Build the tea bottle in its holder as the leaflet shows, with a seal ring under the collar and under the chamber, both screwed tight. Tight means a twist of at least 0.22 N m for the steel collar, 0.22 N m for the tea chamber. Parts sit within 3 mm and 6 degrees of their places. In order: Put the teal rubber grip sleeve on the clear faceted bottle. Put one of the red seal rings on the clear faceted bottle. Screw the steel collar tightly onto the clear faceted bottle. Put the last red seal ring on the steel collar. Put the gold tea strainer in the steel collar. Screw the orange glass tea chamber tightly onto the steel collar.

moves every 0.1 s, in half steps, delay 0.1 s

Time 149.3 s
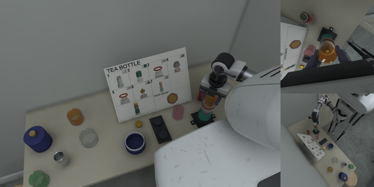C553 R570697385500600500584500446053e636646323

R500504500502612500500
R500504500500612500500
R502504500500612500500
R502504500500612498500
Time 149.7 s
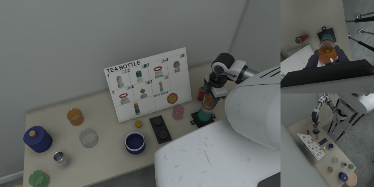C553 R570697385500600500509500400053e636641322

R502504500500612498500
R502504500500612498500
R502502500500612498500
R502502498500612498500
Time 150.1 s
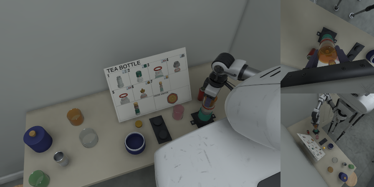C553 R570698385500600500434500424053e634635321

R502502498500612498500
R502502498500612498500
R502502498500612498500e492474498
R502502500500612498500e500502502
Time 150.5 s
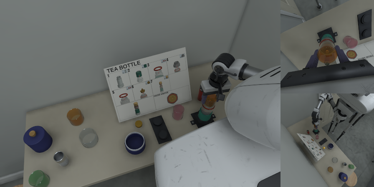C553 R570698385499600500400499495053e633628320

R502502500498612498500
R502502500498612498500e500502504
R502502498500612498500e502506502
R502502498500612498500
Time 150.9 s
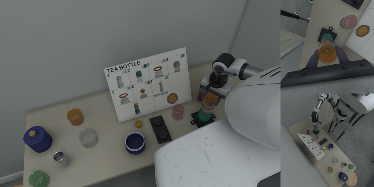C553 R571698385499600500421499561053e633627320

R502502498498610498500e496492502
R500502498498590498500e502512504
R500502500498566500500
R500502500498536500500
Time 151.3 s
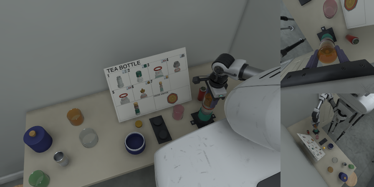C553 R571698385500600501493499600053e633628320

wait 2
R500502498500506500500
hold
R500502498500506500517
hold
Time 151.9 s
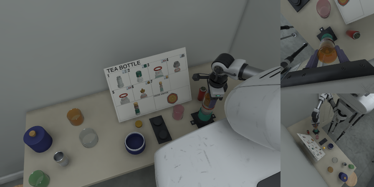C553 R571698385500600500507500600053e633627320

hold
hold
R500502500
hold
hold
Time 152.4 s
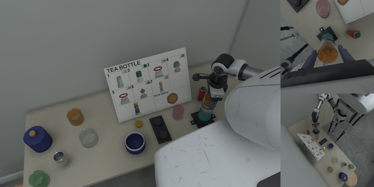C553 R571698385500600500509500600070e633627320

hold
R500484500500500500540
R500466500
R500454500
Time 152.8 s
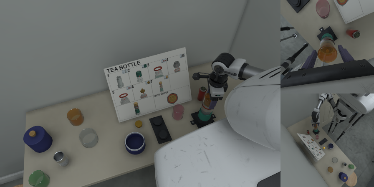C553 R571696385500600500509500600070e632627320

R500450498
R500446490
R497442482e499488480
R492446464e509512480
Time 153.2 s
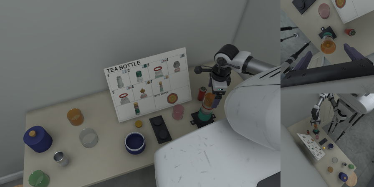C553 R571685383500600500509500600110e631622317

R488454449e513520475
R487468443
R487478445
R490490465
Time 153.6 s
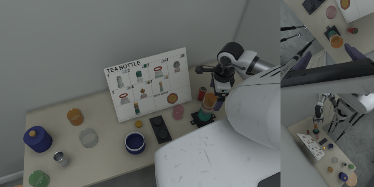C553 R568676373500600500509500600110e633624311

hold
hold
hold
hold
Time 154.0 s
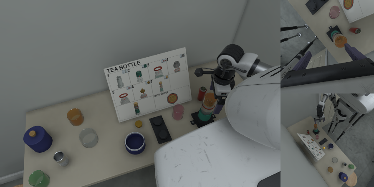C553 R567676370500600500509500600110e633623308

hold
hold
hold
hold
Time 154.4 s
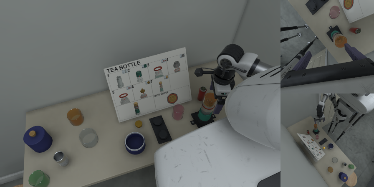C553 R567676370500600500509500600110e633623309

hold
hold
hold
hold
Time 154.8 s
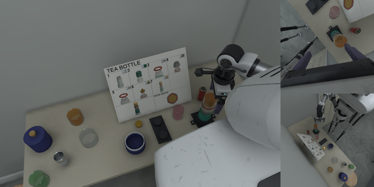C553 R567676370500600500509500600110e633623309

done
